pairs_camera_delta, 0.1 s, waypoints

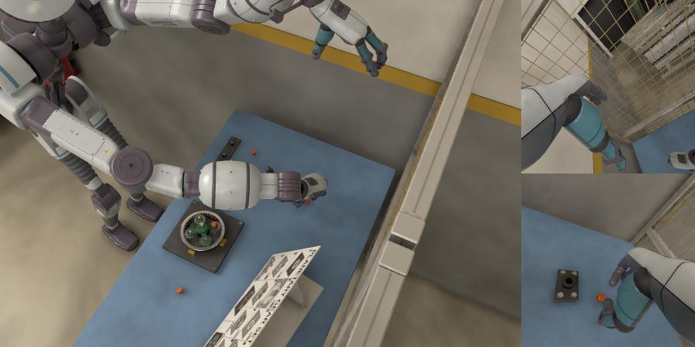R 165 88 1641, 1 54 84, 83 -48 29, 16, tips 24 33 133, 25 84 135, 9 54 93. L 195 -260 1108, 16 45 88, -90 -30 32, 119, tips 21 14 152, 30 -130 154, 6 -130 154. Camera 1458, -1 -54 -84

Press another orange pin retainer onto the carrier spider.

R: position x=+0 y=+5 z=+16 rotation rx=+0.1 ry=+0.0 rz=-0.3 grip=+1 thumb thumb_x=+0 thumb_y=+0 thumb_z=+0 index index_x=+0 index_y=-1 index_z=+0 middle middle_x=+0 middle_y=+0 middle_z=+0 | L: position x=+0 y=-1 z=+0 rotation rx=-0.1 ry=+0.1 rz=+0.1
